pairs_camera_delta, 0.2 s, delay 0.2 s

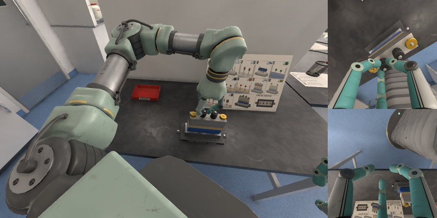R 344 180 241, 0 70 72, -80 -43 42, 41, tips 0 -29 146, 24 14 146, -24 14 146. L 162 5 479, 0 69 72, 97 18 -17, 16, tips 0 17 146, 8 -7 144, -16 -13 146. Base. Head 37 46. Camera 1332, 0 -69 -72

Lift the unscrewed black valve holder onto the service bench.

R: position x=+0 y=+0 z=+0 rotation rx=+0.0 ry=-0.1 rz=+0.1 grip=+1 thumb thumb_x=+0 thumb_y=+0 thumb_z=+0 index index_x=+0 index_y=+0 index_z=+0 middle middle_x=+0 middle_y=+0 middle_z=+0 | L: position x=+0 y=+2 z=-3 rotation rx=-0.2 ry=-44.6 rz=-46.2 grip=-16 thumb thumb_x=+0 thumb_y=-9 thumb_z=-4 index index_x=-5 index_y=+0 index_z=-2 middle middle_x=+9 middle_y=+19 middle_z=-8 | base forward=+0 left=+0 turn_left=+0.0 | head pan=-0.1 tilt=+0.0
